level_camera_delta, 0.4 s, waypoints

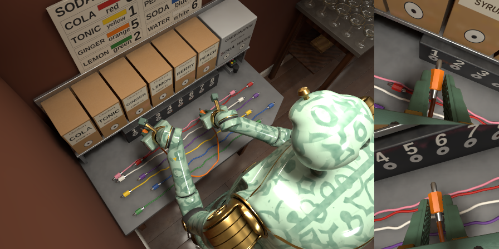R 95 1084 564, -35 77 54, 83 -1 56, 18. L -135 1015 445, -49 76 43, 66 0 75, 17. Base. Camera 1212, 2 90 43, 100 -2 0

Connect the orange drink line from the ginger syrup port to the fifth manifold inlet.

R444561524499494501482 L505517548500520500483 B500500500
